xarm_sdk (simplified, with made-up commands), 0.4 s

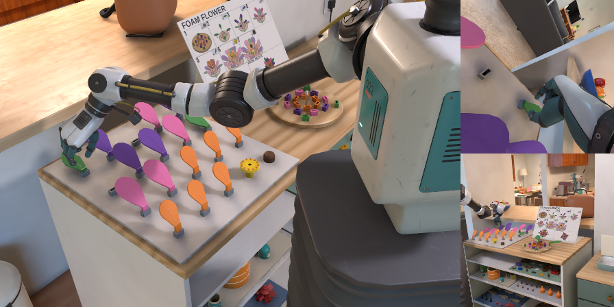R 631 -437 67, 25 -24 -94, 69 72 0, 16, tips 15 25 124, 15 68 125, 7 43 74, -10 40 66, -21 39 59. Base. Camera 315 546 774, -5 -80 -59, -100 8 -2
arm.set_servo_cartesian([631.3, -437.1, 66.6, -179.9, 20.0, 136.1])
arm.set_gripper_position(137)
arm.move_thumb(15.2, 25.2, 124.0)
arm.move_index(15.0, 68.5, 125.3)
arm.move_middle(6.5, 43.0, 73.9)
arm.move_ring(-9.6, 40.0, 66.2)
arm.move_little(-21.2, 38.7, 59.4)
base.move(0.0, 0.0, 0.0)

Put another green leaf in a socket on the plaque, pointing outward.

arm.set_servo_cartesian([633.9, -437.9, 43.1, -179.9, 20.0, 136.1])
arm.move_thumb(14.4, 24.7, 124.1)
arm.move_index(14.6, 68.5, 125.2)
arm.move_middle(6.5, 43.2, 74.2)
arm.move_ring(-9.7, 40.2, 65.6)
arm.move_little(-21.0, 38.9, 58.5)
